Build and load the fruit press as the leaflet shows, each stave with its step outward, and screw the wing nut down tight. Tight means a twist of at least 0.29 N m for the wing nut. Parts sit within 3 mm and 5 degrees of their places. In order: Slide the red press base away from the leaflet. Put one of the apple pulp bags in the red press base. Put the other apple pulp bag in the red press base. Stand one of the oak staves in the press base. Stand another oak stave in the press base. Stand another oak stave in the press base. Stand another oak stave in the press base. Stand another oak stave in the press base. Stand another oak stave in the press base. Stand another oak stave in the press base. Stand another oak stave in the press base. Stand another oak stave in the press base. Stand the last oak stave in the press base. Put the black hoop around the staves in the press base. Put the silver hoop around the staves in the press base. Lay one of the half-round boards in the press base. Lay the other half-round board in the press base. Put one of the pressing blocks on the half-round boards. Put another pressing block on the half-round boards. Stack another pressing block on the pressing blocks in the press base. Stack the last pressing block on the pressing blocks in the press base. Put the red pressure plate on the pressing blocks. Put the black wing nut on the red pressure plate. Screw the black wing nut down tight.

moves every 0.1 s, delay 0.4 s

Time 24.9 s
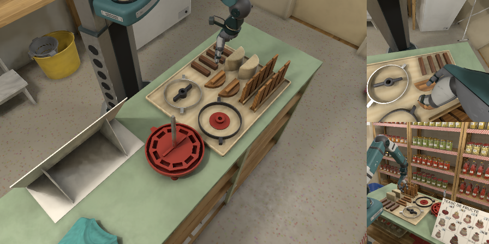C556 R527703461476582448512556582013t515534625i515580626m506543574e483589502

R481495473492526490500t500503499i500496500
R480496471493526490500t501507497i501490499m500500499
R478496469493526489500t500502500i500495500m500500501
R477495470493526489500i500495500m500500501
R477494471493526489500i500496500
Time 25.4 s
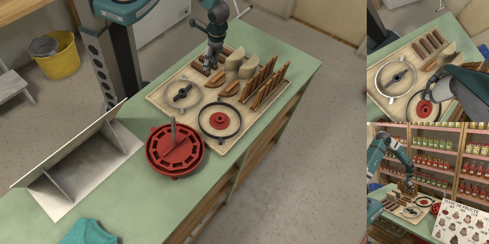C556 R516701447465579450555560557005t515541625i515579626m506543574e472583498

R477495470493525488500i500495500
R477496469493525488500i500495500
R477496468493525487500i500496500
R477495467493525487500i500495500
R476495467493525487500i500495500
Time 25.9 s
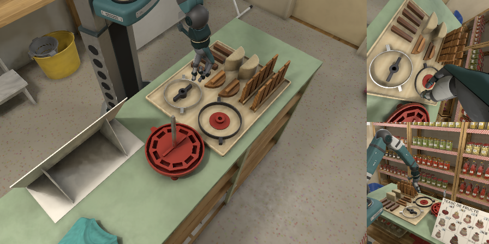C556 R505699432459581458584551517000t515543625i515570625m506543574e463580496

R476496466493524486500i500495500
R475499465492524485500i500495500
R475504464492523485500i500495500
R478511462493521486500i501495500
R484518464494517488500i501494500
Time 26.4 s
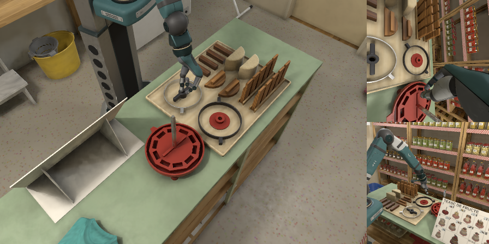C556 R494697415462586466591529471000t515543625i516563626m506543575e456579492

R492523473496510492500i501494500
R498524484498504496500i501494500
R502521490499501499500t500506498i501494498m500500499
R503517494t501513495i502487495m500500497
R502509496t502519492i503481492
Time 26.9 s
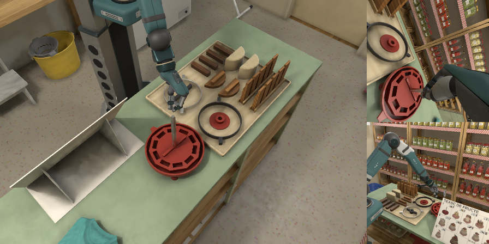C556 R485704398471590469580505440000t515543625i516556626m506543575e454586482

Rt502520491i503480491m500500497
Rm500500497
Rm500500497
R502500503500498501500m500500497
R506500509502494504500m500500497
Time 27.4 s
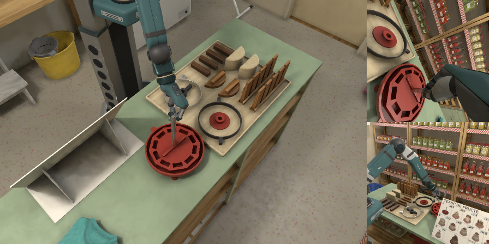C556 R486710395471590468579504439000t515544624i517553626m506543572e456591477

R512500519504488508500m500500497
R520500529506481513500m500500497
R526500537508475516500m500500497
R529500541509472518500m500501498
R530500541509471517500m500501498
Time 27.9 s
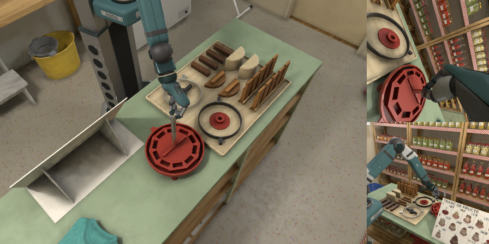C556 R488710399468589468584510446000t514545624i518553626m506544567e457590479

R530500540509470517500m500501499
R529500540509469516500t503517493i502482492
R528498539509469516500t502508496i501490495m500499504
R528497539509469515500t501494500i499502499m500500507
R526496541509469514500t501485500i499512500m500499506
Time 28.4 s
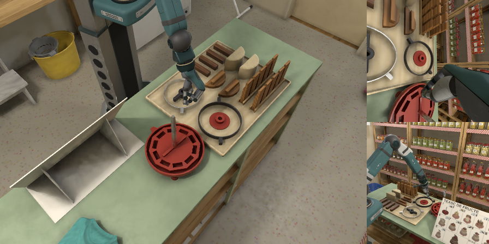C556 R501710418460583462591541493000t514545624i518553626m506545563e465588486

R526496542509468513500t500489500i498509500m500500503
R526497541509468513500t500484500i499515500m500500502
R526499540510468513500t500492500i499507500m500500502
R526499540510468513500t500487500i499513500m500500502
R526498540510468512500t500492500i500507500m500500502
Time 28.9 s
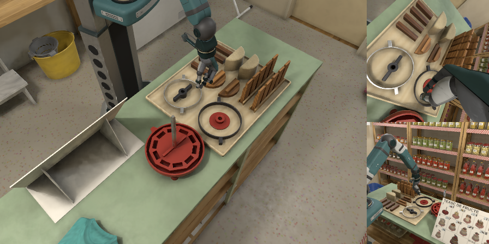C556 R515708438463579452566559547005t515533624i516561625m506544570e473588493

R526499540511468511500t500488500i500512500m500500502
R526499539511468511500t500493500i500506500m500500502
R524499538512469511500t500488500i500512500
R523499537512469511500t500493500i500506500
R523500537513469511500t500492500i500508500
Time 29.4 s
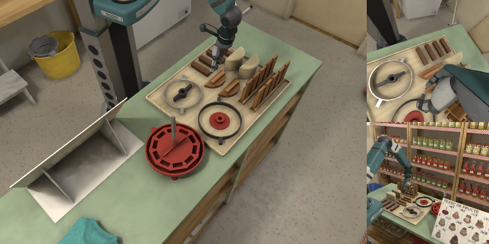C556 R529708459475582448515556581028t515517624i515576625m506544573e485592499

R524501537514469511500t500495500
R526501537514470511500
R527504537515471511500
R527511537515472511500
R523520531513477510500
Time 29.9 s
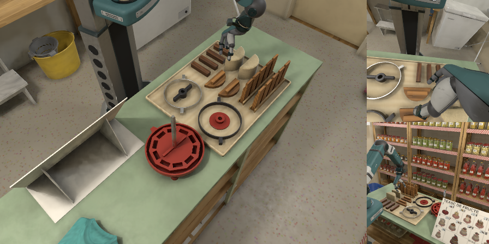C556 R542707479486589456457534584047t515505624i515589625m506544574e497601507

R515529520509485507500
R507531509505492504500
R501526502503497501500
R500518499
R500509498
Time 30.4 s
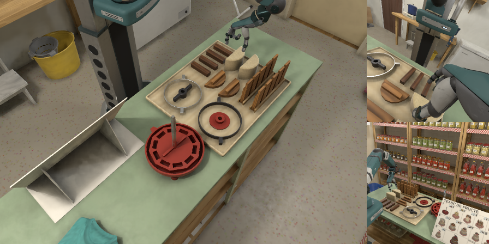C556 R554715497485595472421506562049t515503624i515590625m506544574e511621515

hold
hold
hold
R500505499
R501511498
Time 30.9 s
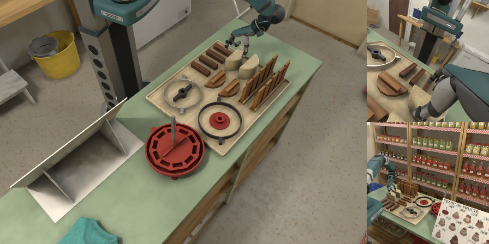C556 R554723497485595474420504559049t515503624i515590625m506544574e513628515

R501514498
R501515499
R501513500
R501512500t500506500i500494500
R502506498
R503502497t500506500i500494500
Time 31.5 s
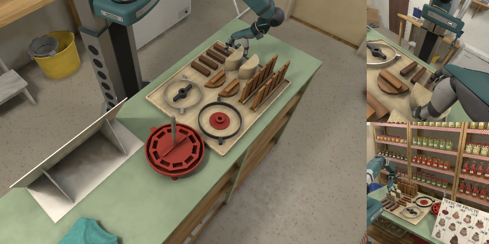C556 R555727496485595474420504560049t515503624i515590625m506544574e514632514

Rt500505500i500494500
Rt500504500i500495500
Rt500504500i500499500
Rt500503500
Rt500504500
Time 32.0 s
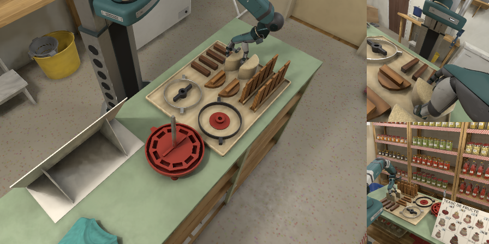C556 R556731496485595474420504560040t515509624i515583625m506544574e514636514

Rt500504500
Rt500504500
Rt500504500
hold
Rt500499500
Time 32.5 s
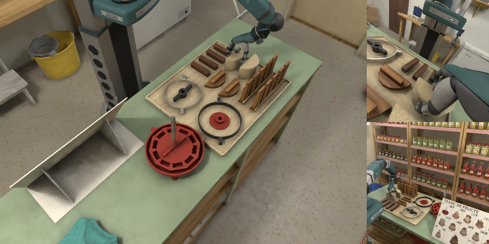C556 R556731496485595474420504560033t515516624i515582625m506544574e514636514

Rt501506499i501491500m500500499
Rt501514498i501484499m500500497
Rt502519496i502480497
Rt501518496m500500497
Rt501520496i502479497m500500497
Rm500500497
R500499500m500500497
R500495500m500500497
R501489501
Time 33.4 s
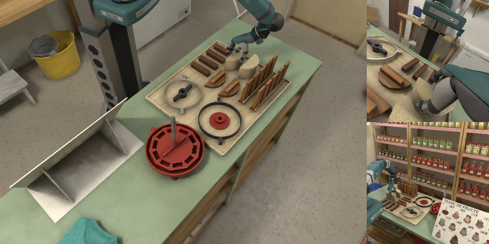C556 R556731495485595474420504560028t515520624i515580625m506544570e514636514

R501481502m500500497
R501475502
R498467499499502499500
R495462494497505498500m500501498
R485464485493511495500
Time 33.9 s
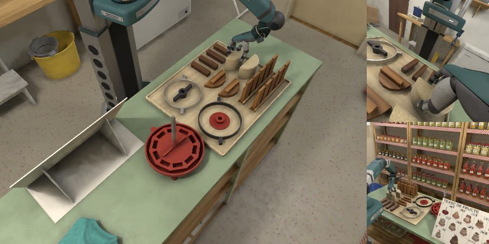C556 R556727496485595474420504560028t514520624i515580626m506544565e514633514

R477470477490518493500
R473478472488522491500
R473484470487524491500
R474490471487525491500
R475492472488525491500
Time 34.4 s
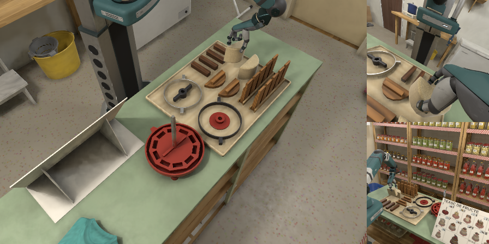C556 R551711491487594467430515570028t514520624i515580626m506545563e507614512

R475493472489525491500
R476492471489525491500
R477492471490526491500t504519496i502479496
R478493470490526491500
R478494471490526491500
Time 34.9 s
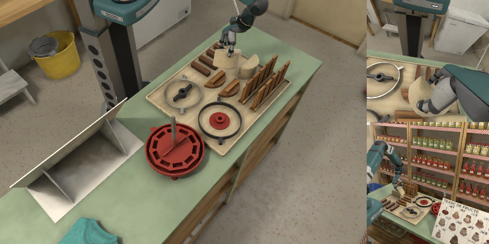C556 R538706475484587453470541586028t514520624i515580626m506545563e493597506

R479494472491526491500
R479494474491526490500
R480494474491526490500
R480495472492526490500
R480495471492526490500
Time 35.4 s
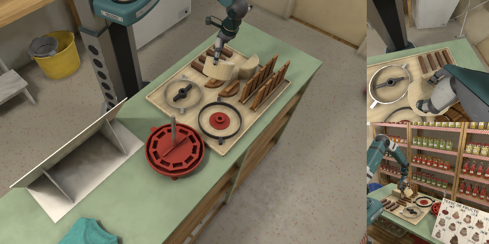C556 R526703459474581448518557580028t515520624i516580626m506545563e481588501

R480496471492526490500
R479496472493526489500
R478497470493526489500
R477496469493525489500
R476496469493525488500
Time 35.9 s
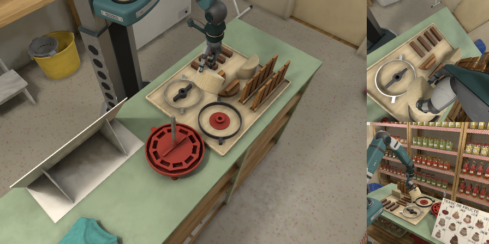C556 R515701445464580451561560552028t516520624i516580626m506545563e471583498

R476495469492525488500
R476495469493525487500
R476495468493525487500
R475496467493525487500
R474496466492524486500
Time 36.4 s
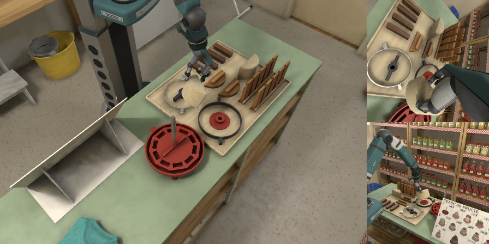C556 R503700430459582459587548511028t516520624i516579626m506545563e462580495

R474498466492524486500
R474501465492524485500
R477508462492522486500
R481515461493519487500t499520495i501480496
R488521469495512492500
